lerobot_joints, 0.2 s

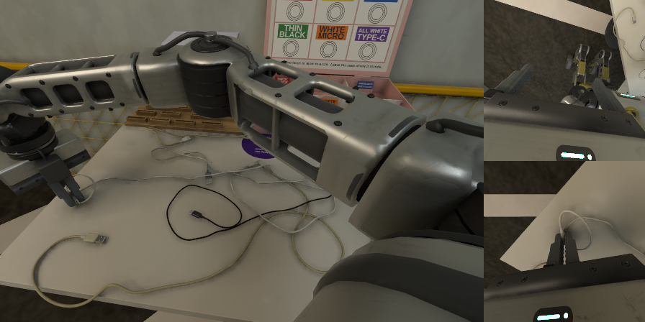R joints 92 3 -96 59 -85 86 45, 526 13 20, 1 0 -100, 20 -98 0, 6. L joints 19 146 14 92 152 -115 14, 234 330 412, 0 0 -100, 0 -100 0, 110. Torso joints 235. Base. Head -40 42. Camera 104 -53 365, 57 -48 -67, -64 -77 0
{"right_j1.pos": 92.1, "right_j2.pos": 2.5, "right_j3.pos": -96.1, "right_j4.pos": 59.1, "right_j5.pos": -85.4, "right_j6.pos": 85.6, "right_j7.pos": 44.5, "right_grip.pos": 5, "left_j1.pos": 19.2, "left_j2.pos": 146.2, "left_j3.pos": 14.5, "left_j4.pos": 91.6, "left_j5.pos": 152.0, "left_j6.pos": -115.2, "left_j7.pos": 14.4, "left_grip.pos": 100, "t1.pos": 235.1, "forward.pos": 0.0, "left.pos": 0.0, "turn_left.pos": 0.0, "pan.pos": -39.9, "tilt.pos": 42.0}

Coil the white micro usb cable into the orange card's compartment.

{"right_j1.pos": 92.3, "right_j2.pos": 10.0, "right_j3.pos": -95.7, "right_j4.pos": 72.8, "right_j5.pos": -86.4, "right_j6.pos": 85.3, "right_j7.pos": 21.8, "right_grip.pos": 0, "left_j1.pos": 19.2, "left_j2.pos": 146.2, "left_j3.pos": 14.5, "left_j4.pos": 91.6, "left_j5.pos": 152.0, "left_j6.pos": -115.2, "left_j7.pos": 14.4, "left_grip.pos": 100, "t1.pos": 235.1, "forward.pos": 0.0, "left.pos": 0.0, "turn_left.pos": 0.0, "pan.pos": -39.8, "tilt.pos": 42.0}
